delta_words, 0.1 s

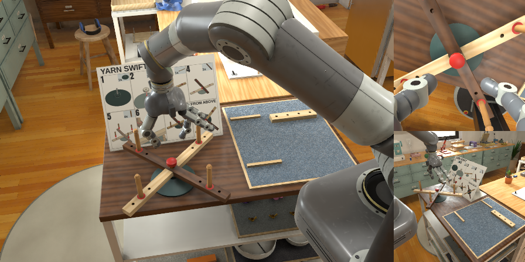R -105 696 819, 2 100 2, 91 -2 41, 58, tips 0 -42 176, 30 125 157, 0 40 178, -30 123 159. Base. Camera 885, -2 64 77, 100 4 0

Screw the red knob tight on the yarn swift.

R right 15 up 53 near 6 ccw 4 open 1t500500500i500500500m500500500r500502498 B500500500
